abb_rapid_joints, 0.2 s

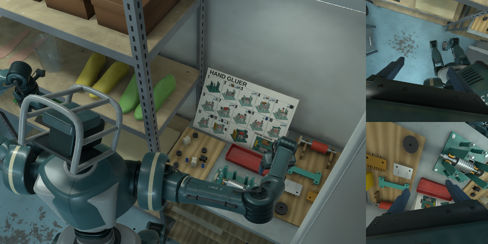R joints 52 111 -71 94 -73 65 -33, 280 -618 166, 14 4 -99, -25 97 0, 91. L joints 130 60 -75 128 -40 112 -118, 229 221 432, 0 0 -100, -34 -94 0, 110. Torso joints 382. Base. Camera -501 -402 1421, 61 10 -79, 14 -99 -2
T_ROB_R: MoveAbsJ [52.2,110.9,-71.2,94.0,-73.1,65.3,-33.1], vmax, fine, tool0;
T_ROB_R: g_MoveTo 90.6;
T_ROB_L: MoveAbsJ [130.2,60.1,-74.9,128.2,-39.6,112.5,-118.2], vmax, fine, tool0;
T_ROB_L: g_MoveTo 110.0;
Set_torso [381.6];
Set_base [0.0,0.0,0.0];

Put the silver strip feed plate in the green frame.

T_ROB_R: MoveAbsJ [51.7,109.7,-74.0,90.2,-72.0,60.7,-29.0], vmax, fine, tool0;
Set_base [-0.1,-0.2,0.0];
